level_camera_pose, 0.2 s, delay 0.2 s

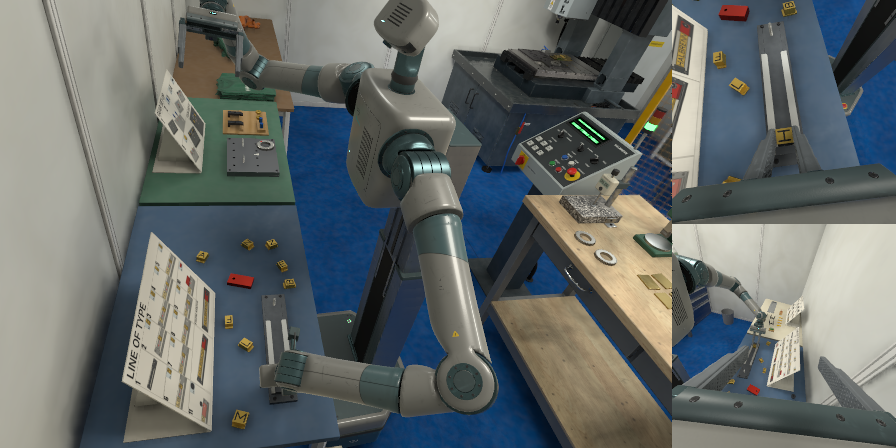R -263 441 1092, 13 48 -87, -97 -11 -21, 128. L 10 1025 575, -8 90 44, 98 0 19, 29. Camera 1910, 9 64 76, 99 -14 0
R434610523513548413403489479128 L502756394492590544598500519029

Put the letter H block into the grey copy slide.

L503756392491590543598500519018
